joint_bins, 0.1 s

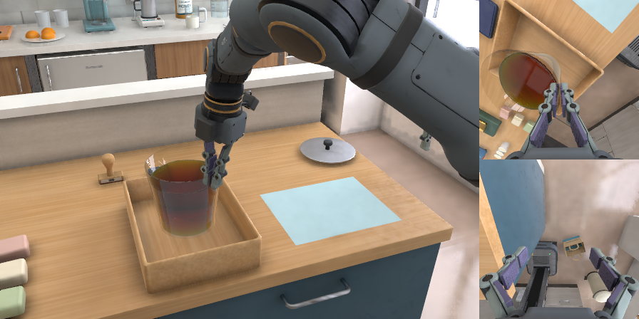R joints 52 0 57 0 -109 0, 642 -215 954, 0 0 -100, 0 -100 0, 106. L joints -24 131 97 121 -55 -45, 506 458 1070, 13 9 -99, -81 -57 -16, 5. Torso joints 745. Camera -190 655 1503, 83 -30 -48, -34 -94 0

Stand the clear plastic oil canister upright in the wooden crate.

128 128 128 128 128 128 255 127 128 128 127 129 128 1 128
